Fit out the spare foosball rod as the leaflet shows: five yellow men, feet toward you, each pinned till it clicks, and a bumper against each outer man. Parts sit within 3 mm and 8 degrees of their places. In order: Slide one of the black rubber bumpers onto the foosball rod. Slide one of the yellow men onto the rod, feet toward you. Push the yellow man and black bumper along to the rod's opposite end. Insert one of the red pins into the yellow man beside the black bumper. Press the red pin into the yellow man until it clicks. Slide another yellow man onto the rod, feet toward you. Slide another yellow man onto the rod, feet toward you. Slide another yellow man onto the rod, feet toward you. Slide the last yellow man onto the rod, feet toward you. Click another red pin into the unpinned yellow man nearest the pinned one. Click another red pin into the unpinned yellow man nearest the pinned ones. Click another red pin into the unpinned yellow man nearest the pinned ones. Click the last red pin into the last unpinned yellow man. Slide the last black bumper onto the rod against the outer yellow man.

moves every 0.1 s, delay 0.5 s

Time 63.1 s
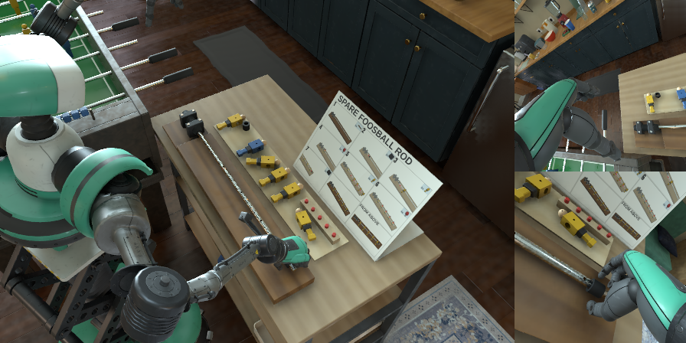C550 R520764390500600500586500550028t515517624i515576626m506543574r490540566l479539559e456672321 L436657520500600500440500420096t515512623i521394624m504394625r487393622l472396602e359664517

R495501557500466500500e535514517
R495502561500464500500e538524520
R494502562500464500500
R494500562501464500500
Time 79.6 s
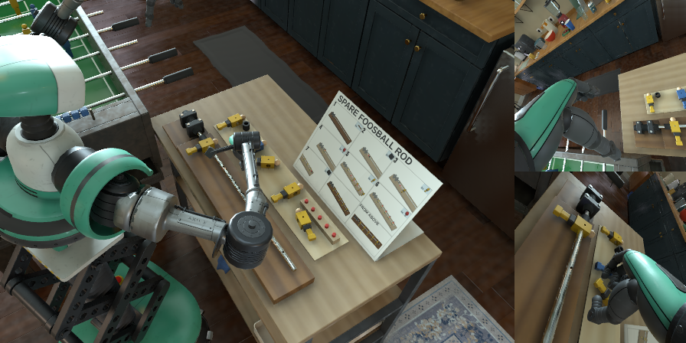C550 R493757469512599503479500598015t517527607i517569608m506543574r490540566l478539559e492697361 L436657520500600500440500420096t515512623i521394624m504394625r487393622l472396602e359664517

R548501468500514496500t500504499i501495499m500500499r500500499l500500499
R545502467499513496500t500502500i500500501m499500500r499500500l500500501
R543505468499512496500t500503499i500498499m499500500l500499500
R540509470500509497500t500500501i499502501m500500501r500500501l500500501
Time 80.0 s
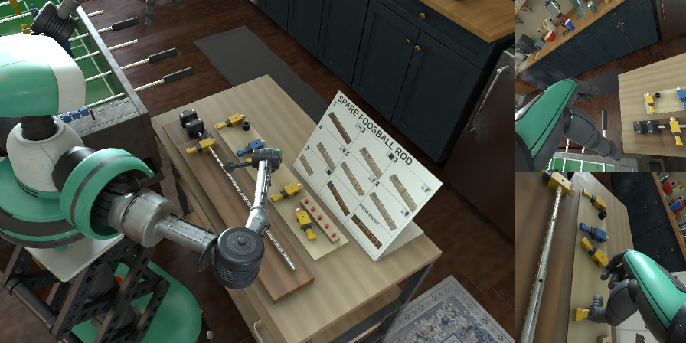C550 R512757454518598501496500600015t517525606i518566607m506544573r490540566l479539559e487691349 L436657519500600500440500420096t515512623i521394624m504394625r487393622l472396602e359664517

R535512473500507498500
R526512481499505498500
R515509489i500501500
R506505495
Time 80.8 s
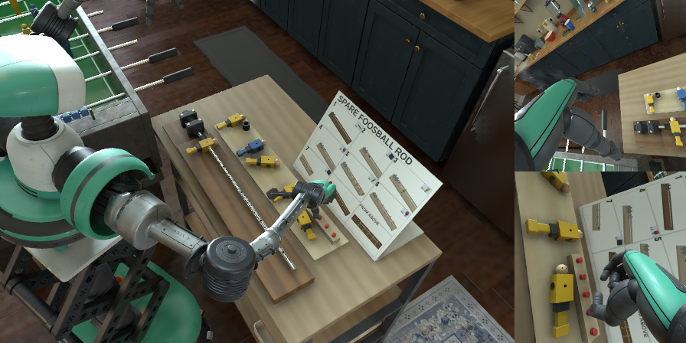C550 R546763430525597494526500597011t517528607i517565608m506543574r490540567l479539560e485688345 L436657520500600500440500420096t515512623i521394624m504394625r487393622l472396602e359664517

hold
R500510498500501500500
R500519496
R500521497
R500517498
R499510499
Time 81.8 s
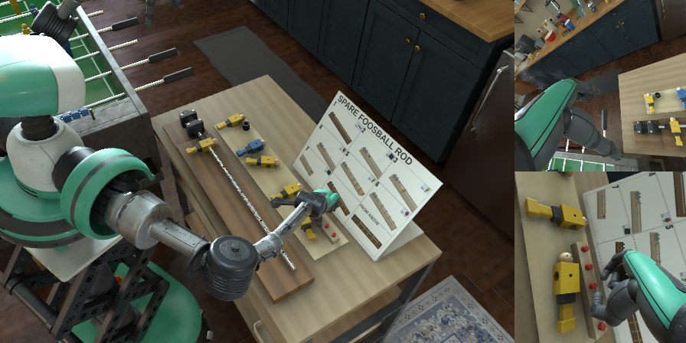C550 R547771428525597493526500596012t517528607i517566608m506544574r490540567l479539560e486690346 L436657520500600500440500420096t515512623i521394624m504394625r487393622l472396602e359664517

Rt500505500i500495500
Ri501495500
Ri501495500
Ri501495500
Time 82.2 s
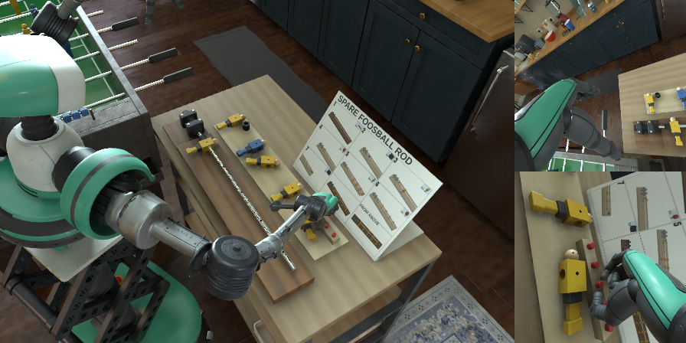C550 R547773428525597493526500596012t517528607i517566608m506544574r490540567l479539560e486690346 L436657520500600500440500420096t515512623i521394624m504394625r487393622l472396602e359664517

Rt500501500i500495500
Rt500502500i500500499
Rt500503499i500501499
Rt500501498i500496498r500500499
Rt501504497i501492497m500500497r500500497l500500498
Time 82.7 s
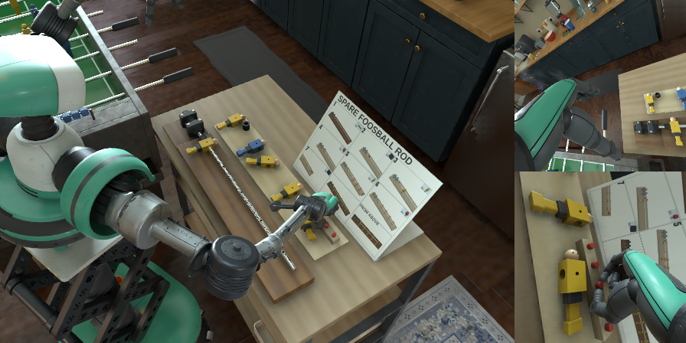C550 R547773428525597493526500596003t517533607i519559608m506543574r490540567l479539560e486690346 L436657520500600500440500420096t515512623i521394624m504394625r487393622l472396602e359664517

Rt501508496i502488495
Rt501509495m500500497r500500497l501500497
Rt501510495i502489494m500500497r500500497
Rm500500497r500500497l501501497
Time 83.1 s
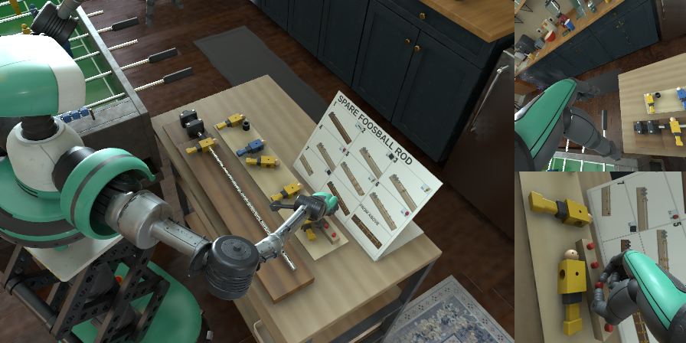C550 R547773428525597493526500596002t517535606i518559608m506544574r490540566l479539560e486690346 L436657520500600500440500420096t515512623i521394624m504394625r487393622l472396602e359664517

Rt501509496m500500497r500500497
Rm500500497r500500497l500500498
Rm500500497r500501497l500500498
R500498499
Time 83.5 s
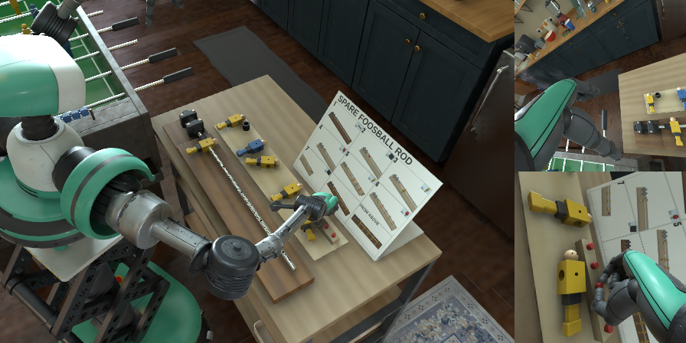C550 R547773428525597493526500596000t518535605i518557608m506543571r490540563l479539557e486690346 L436657520500600500440500420096t515512623i521394624m504394625r487393622l472396602e359664517

R501493499m500500497r500501498l500501498
R501485500
R499476501
R495469503m500501499r499501499l500501499
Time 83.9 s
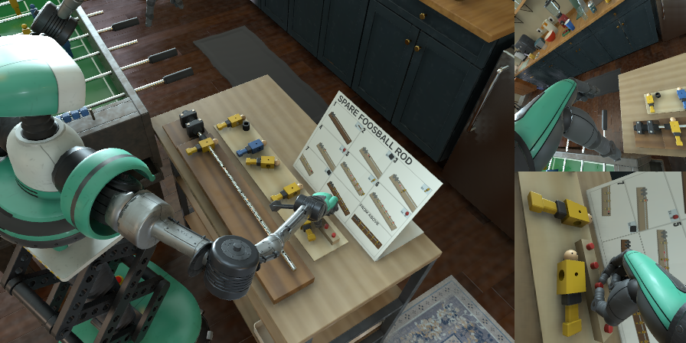C550 R547773428525597493526500596000t518535606i518557608m506544567r490540559l479540554e486690346 L436657520500600500440500420096t515512623i521394624m504394625r487393622l472396602e359664517

R486469513501500500500
R474475524
R464485532r500502499
R456494536501500500500
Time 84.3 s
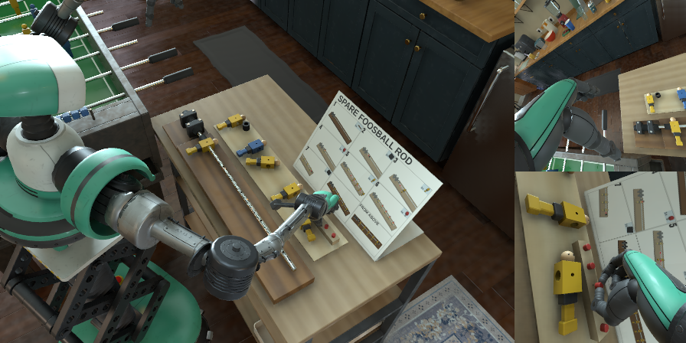C550 R547767428525597493526500596000t518535606i518557608m506544564r490541557l478541552e485688345 L436657520500600500440500420096t515512623i521394624m504394625r487393622l472396602e359664517

R453499538
R452499539501500500500
R452499540501500500500
R451499541501500500500e513514527
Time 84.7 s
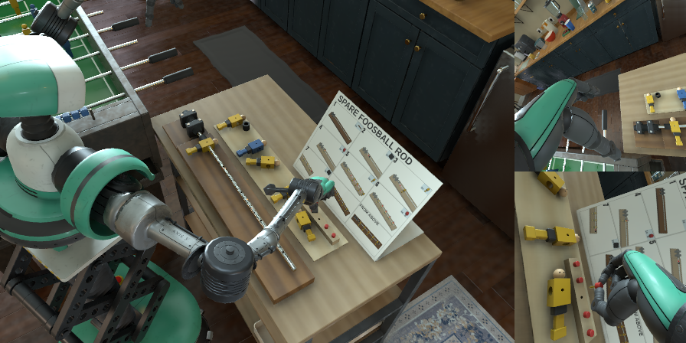C550 R537757437525597494526499596000t518535606i519557608m506545563r490542556l478542551e484687344 L436657520500600500440500420096t515512623i521394624m504394625r487393622l472396602e359664517

R452500540501500500500e512517531
R454498539502499499500e510520535
R453501536e509520537
R453499535501500500500
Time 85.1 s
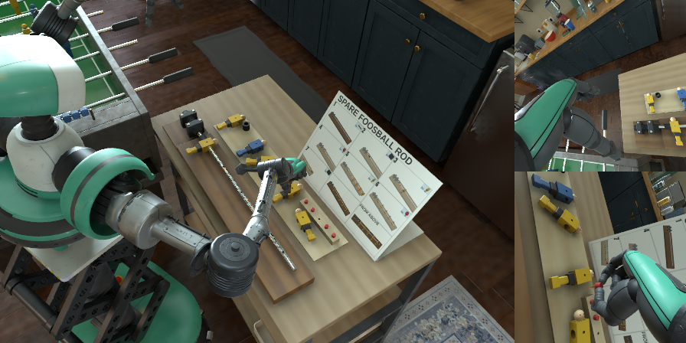C550 R519756452526597495527498596000t518535606i519557608m506545563r490543556l478542551e488692351 L436657520500600500440500420096t515512623i521394624m504394625r487393622l472396602e359664517

R453499537501500500500
R452499540
R451500541501500499500
R452500540502500499500e491518556
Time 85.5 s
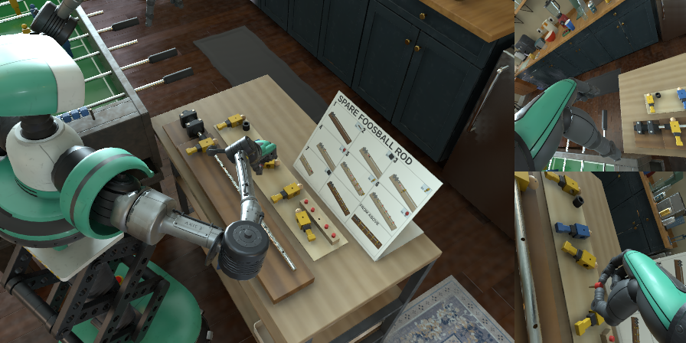C550 R498756469526596497526496596000t518535606i519557608m506545563r490543556l478542551e493700365 L436657520500600500440500420096t515512623i521394624m504394625r487393622l472396602e359664517

R456502536e488513550
R464504530e487511542
R475507519501500500500
R487509509
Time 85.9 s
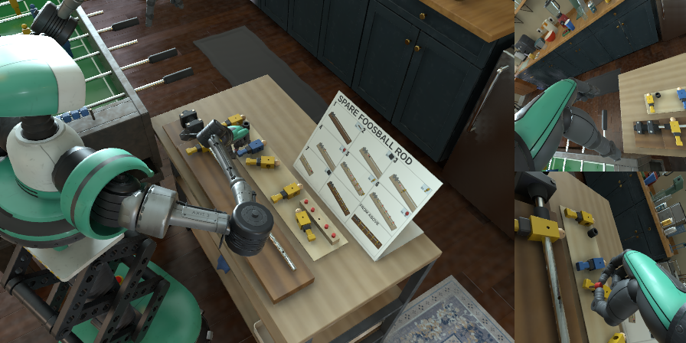C550 R478756486526597498526495596000t518535606i519557608m506545563r490543556l478542551e493710387 L436657520500600500440500420096t515512623i521394624m504394625r487393622l472396602e359664517

R495506503
hold
hold
hold
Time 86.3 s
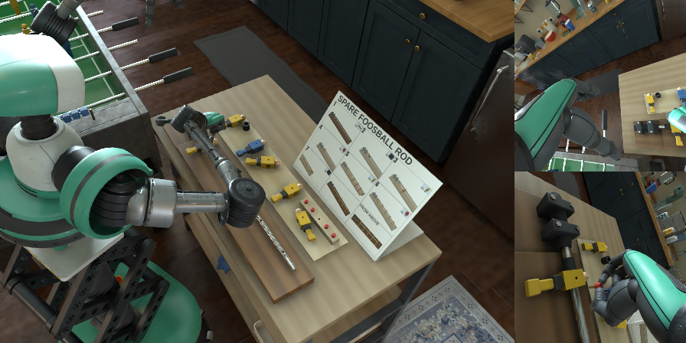C550 R460757500527596500526493596000t518535606i519557608m506545563r490543556l478542551e488715405 L436657520500600500440500420096t515512623i521394624m504394625r487393622l472396602e359664517

hold
R499500498497500500500
R498500497495500500500
R498500498
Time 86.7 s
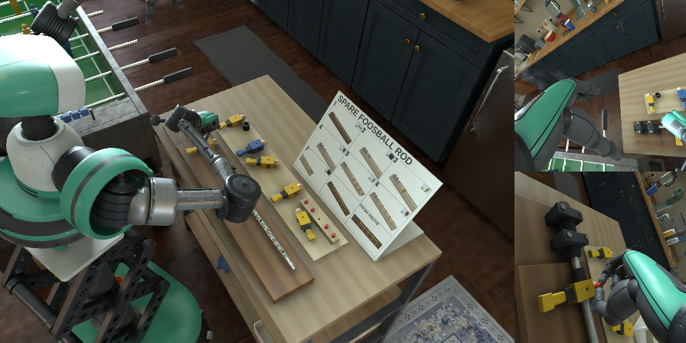C550 R458759502527596500526492596000t518535606i519557608m506545563r490543556l478542551e487716406 L436657520500600500440500420096t515512623i521394624m504394625r487393622l472396602e359664517

R499501499
R499502499499500500500
hold
R499501500
R499501500
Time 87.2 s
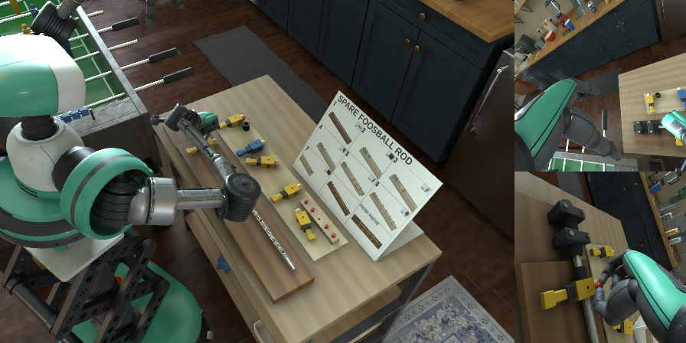C550 R458760501527596496526497596000t518535606i519557608m506545563r490543556l478542551e487716408 L436657520500600500440500420096t515512623i521394624m504394625r487393622l472396602e359664517

R500501499
hold
R501501499
R501502499
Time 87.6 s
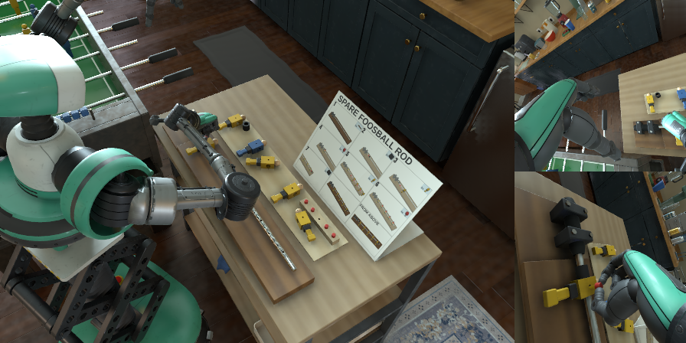C550 R458760501527596495526498596000t518535606i519557608m506545563r490543556l478542551e486716408 L436657520500600500440500420096t515512623i521394624m504394625r487393622l472396602e359664517

R500504499
R500505499
R500500500
hold
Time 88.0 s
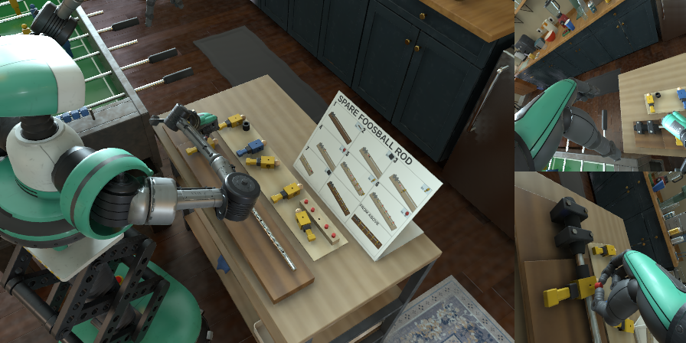C550 R458761500527596495526497596000t518535606i519557608m506545563r490543556l478542551e487716408 L436657520500600500440500420096t515512623i521394624m504394625r487393622l472396602e359664517

hold
hold
hold
hold
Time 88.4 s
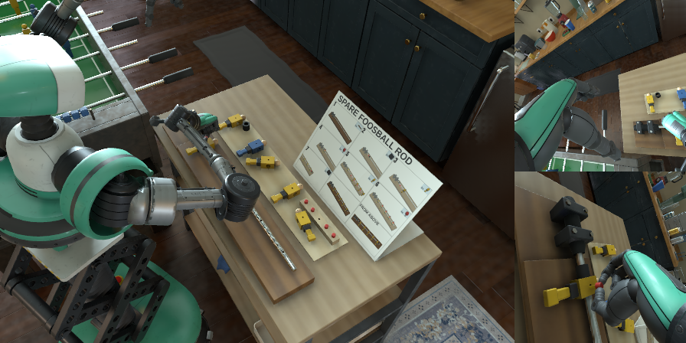C550 R458761500527596496526497596000t517535605i519556607m506545563r490543556l478542551e486716407 L436657519500600500440500420096t515512623i521394624m504394625r487393622l472396602e359664517

R500497500
R500495500
hold
R500498500
Rt501509496i502489493
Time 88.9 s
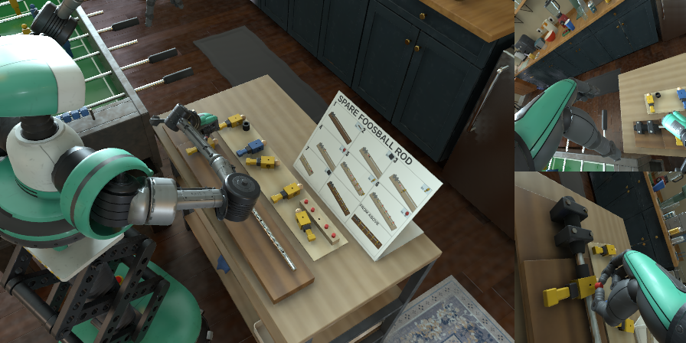C550 R458761500527596495526497596000t517535606i519556608m506545563r490543556l478542551e487716408 L436657520500600500440500420096t515512623i521394624m504394625r487393622l472396602e359664517

hold
R500500500501500500500
R499500501504500500500
R499501501507500501500
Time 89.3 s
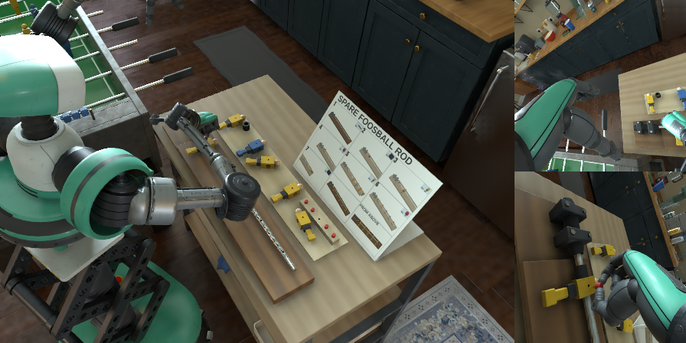C550 R458759500527596495526498596000t517535606i519556608m506545563r490543556l478542551e487716408 L436657520500600500440500420096t515512623i521394624m504394625r487393622l472396602e359664517

R499503500506500501500
R500503499
R500503500
R500503500
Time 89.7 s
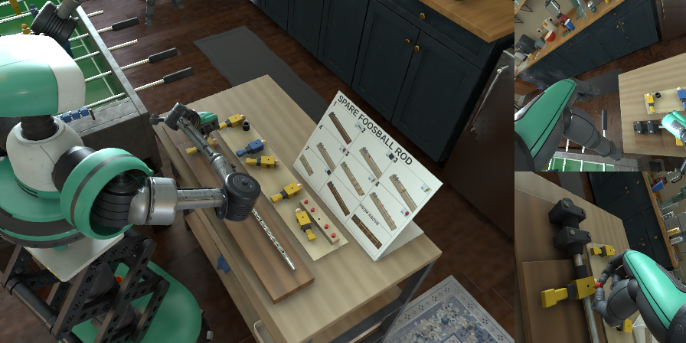C550 R458759501527596498526495596000t517535606i519556608m506545563r490543556l478542551e487716407 L436657520500600500440500420096t515512623i521394624m504394625r487393622l472396602e359664517

R500502500
R500502499
hold
R501503499
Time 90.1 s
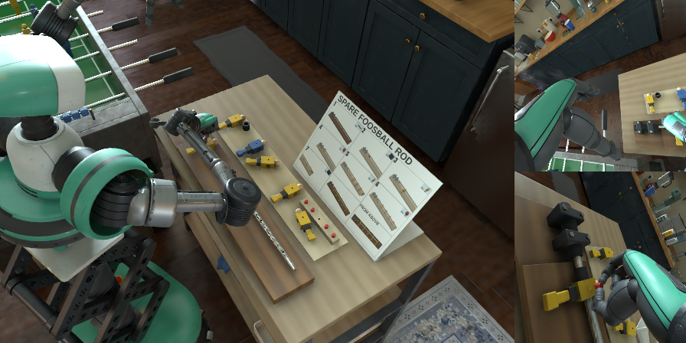C550 R458761501526596503526490596000t517535606i519556608m506545563r490543556l478542551e487717405 L436657520500600500440500420096t515512623i521394624m504394625r487393622l472396602e359664517

R500504498
R500500500
R499499499
hold
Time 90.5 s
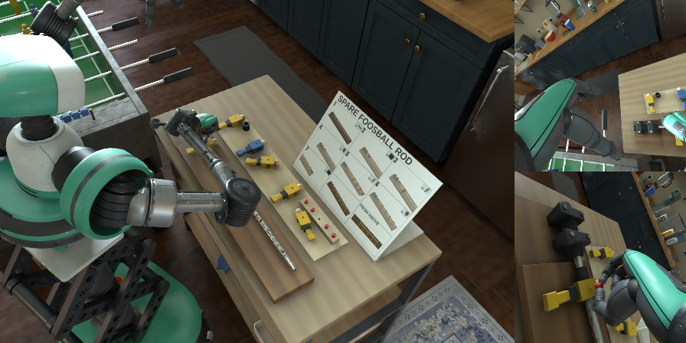C550 R458761501526596503526490596000t517535606i519556607m506545563r490543556l478542551e487717405 L436657520500600500440500420096t515512623i521394624m504394625r487393622l472396602e359664517

hold
R500500500
hold
hold
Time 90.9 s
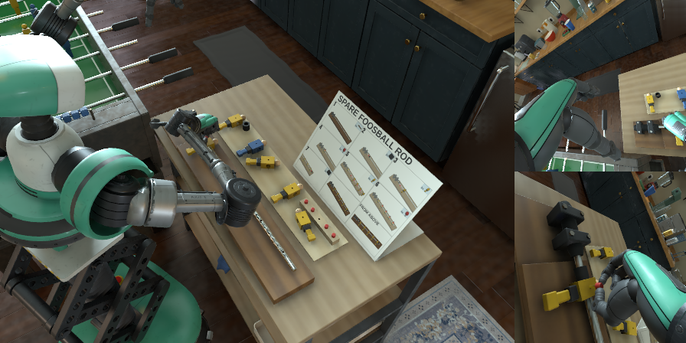C550 R458761501526597503526490596000t517535606i519556607m506545563r490543556l478542551e487717404 L436657520500600500440500420096t515512623i521394624m504394625r487393622l472396602e359664517

R500497499
R500494499
R500495500
hold
hold
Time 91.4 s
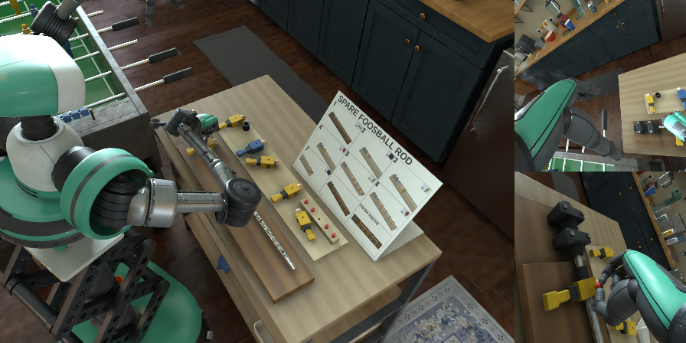C550 R458761501526597503526490596000t517535606i519556607m506545563r490543556l478542551e487717404 L436657520500600500440500420096t515512623i521394624m504394625r487393622l472396602e359664517

R500500501497500501500
R500501502493500501500
R500502502492500500500
R500502501495500500500
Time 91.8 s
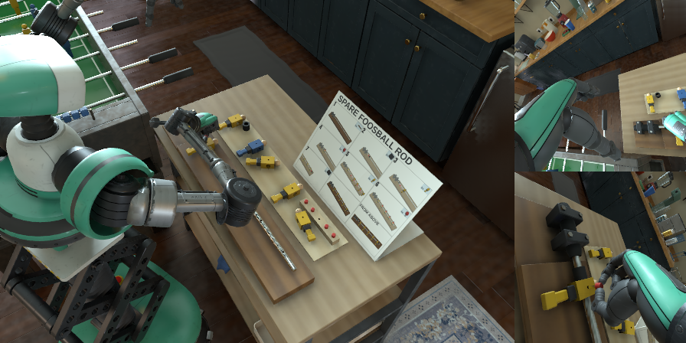C550 R458759501526597503526490596000t517535606i519556607m506545563r490543556l478542551e487717404 L436657520500600500440500420096t515512623i521394624m504394625r487393622l472396602e359664517

R500502500
R501502499
R501502499t502509497
R500502500
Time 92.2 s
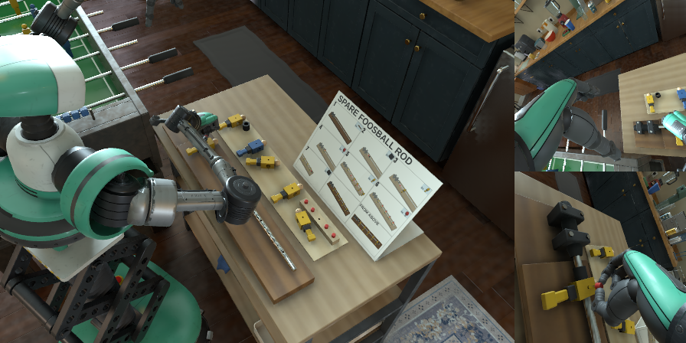C550 R458760501525597496526497596000t517535606i519556607m506545563r490543556l478542551e486716408 L436657520500600500440500420096t515512623i521394624m504394625r487393622l472396602e359664517

R500502500
hold
R501502499
R500503499
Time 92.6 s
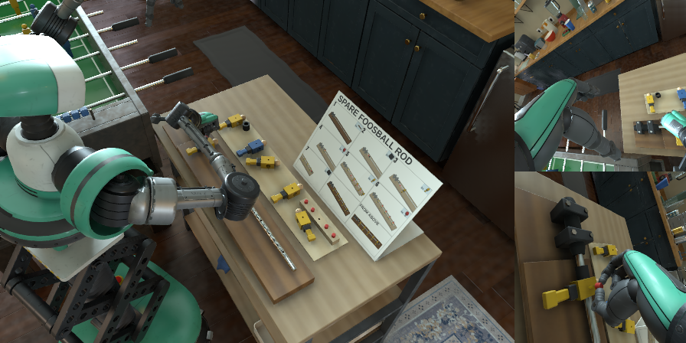C550 R458761501525597494526500597000t517535606i519556607m506545563r490543556l478542551e486716408 L436657520500600500440500420096t515512623i521394624m504394625r487393622l472396602e359664517

R500504499
R500500500
hold
R500500500t503510496
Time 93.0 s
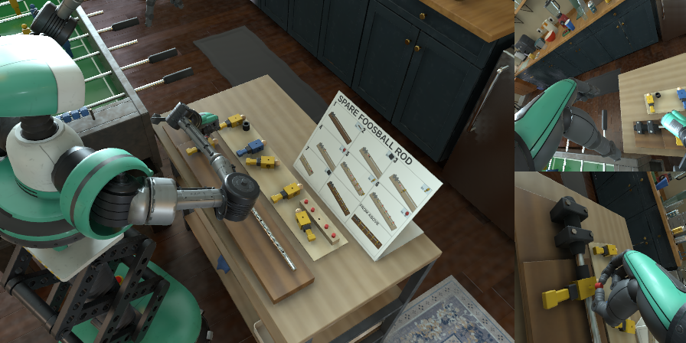C550 R458761501525597494526499597001t517535606i519556607m506545563r490543556l478542551e486716408 L436657520500600500440500420096t515512623i521394624m504394625r487393622l472396602e359664517

hold
hold
hold
R500498499
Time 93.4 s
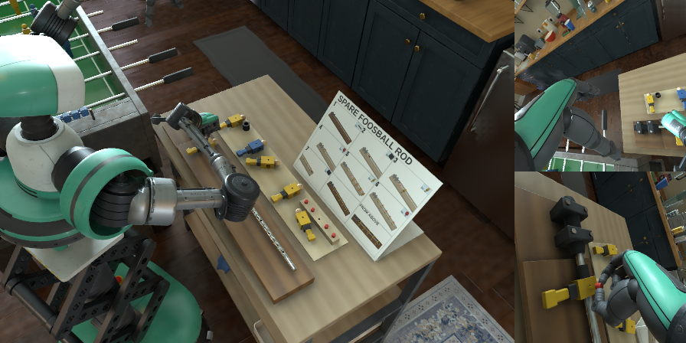C550 R458761501525597494526500597001t517535606i519556607m506545563r490543556l478542551e486717408 L436657520500600500440500420096t515512623i521394624m504394625r487393622l472396602e359664517

R500495499
hold
hold
hold
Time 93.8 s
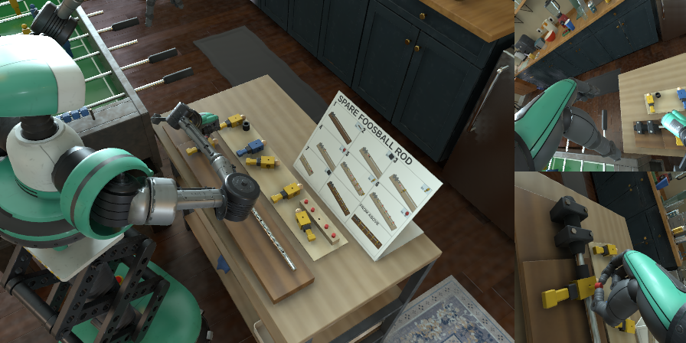C550 R458761501525597494526500597001t518535606i519556607m506545563r490543556l478542551e486717408 L436657520500600500440500420096t515512623i521394624m504394625r487393622l472396602e359664517

R500500501500500501500
R499500501501500504500
R499502501502500505500
R499503500
